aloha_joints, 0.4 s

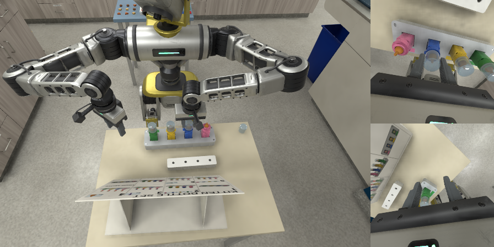R joints 85 57 -72 131 -84 102 112, 326 -198 1026, 0 0 -100, -63 -78 0, 50. L joints 104 28 -108 129 -80 73 97, 271 69 957, -12 0 -99, 3 -100 0, 33. Torso joints 430. Base. Camera 747 8 1614, -59 6 -81, 7 100 2
[1.814, 0.494, -1.878, 2.243, -1.392, 1.273, 1.698, 0.30, 1.476, 1.000, -1.260, 2.279, -1.461, 1.780, 1.960, 0.46, 0.430, 0.000, 0.000, 0.000]

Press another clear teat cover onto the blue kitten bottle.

[1.809, 0.492, -1.881, 2.241, -1.401, 1.270, 1.700, 0.23, 1.476, 0.999, -1.259, 2.279, -1.460, 1.780, 1.960, 0.46, 0.430, 0.000, 0.000, 0.000]
